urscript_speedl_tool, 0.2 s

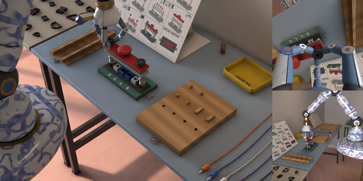R -128 872 1203, 1 100 0, 19 0 98, 23, tips 0 -20 131, 18 9 131, -16 8 131. Base. Camera 988, -3 67 74, 100 5 0

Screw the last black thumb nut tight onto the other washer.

speedl(in_tool([-0.001, 0.000, 0.001, 0.02, 0.02, 1.94]), a=5)
rq_move(242)
set_thumb([0.000, 0.000, 0.000])
set_index([0.000, 0.000, 0.000])
set_middle([0.000, 0.000, 0.000])
set_base([0.000, 0.000, 0.00])
